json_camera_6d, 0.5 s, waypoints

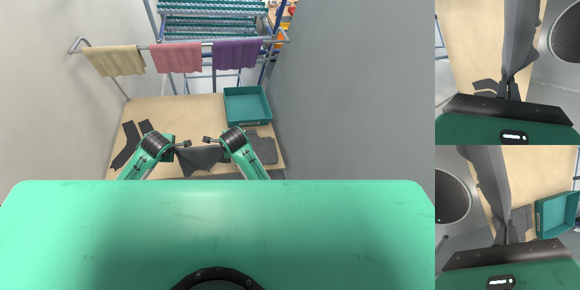R 44 8 683, -3 12 99, -6 -99 12, 6. L -205 24 677, -3 12 99, -3 99 -12, 4. Base. Head 0 62. Camera 900, 0 -47 -88
{"right": {"position": [0.044, 0.008, 0.683], "rotation": [-0.998, 0.057, -0.041, -0.062, -0.991, 0.120], "gripper": 0.006}, "left": {"position": [-0.205, 0.024, 0.677], "rotation": [0.999, 0.038, 0.029, -0.034, 0.992, -0.120], "gripper": 0.004}, "base": [0.000, 0.000, 0.000], "head": [-0.001, 1.082]}

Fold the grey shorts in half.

{"right": {"position": [0.049, 0.065, 0.672], "rotation": [-0.997, 0.061, -0.037, -0.066, -0.990, 0.124], "gripper": 0.004}, "left": {"position": [-0.199, 0.085, 0.664], "rotation": [0.999, 0.023, 0.022, -0.019, 0.985, -0.170], "gripper": 0.006}, "base": [0.000, 0.000, 0.000], "head": [-0.002, 1.082]}
